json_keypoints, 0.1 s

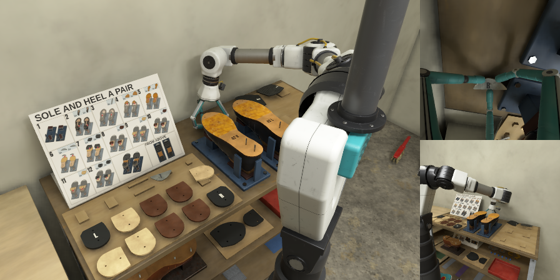R 545 -399 -5, 3 17 -98, -81 59 8, 26, tips 0 -18 166, 17 9 168, -18 10 167. Base. Camera -67 510 823, 42 -66 -62, -84 -54 0
{"arm": {"points": [541.5, -420.4, 113.6, 563.8, -412.8, -6.3, 527.0, -386.0, -2.7], "thumb": [0.0, -17.8, 166.1], "index": [16.9, 9.1, 167.5], "middle": [-18.1, 9.8, 166.9]}, "base": [0.0, 0.0, 0.000]}

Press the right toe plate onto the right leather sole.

{"arm": {"points": [539.1, -418.1, 156.3, 557.4, -406.9, 37.3, 529.9, -392.8, 38.4], "thumb": [0.0, -15.9, 165.2], "index": [12.0, 7.1, 164.7], "middle": [-12.1, 6.8, 164.9]}, "base": [0.2, 0.0, 0.000]}
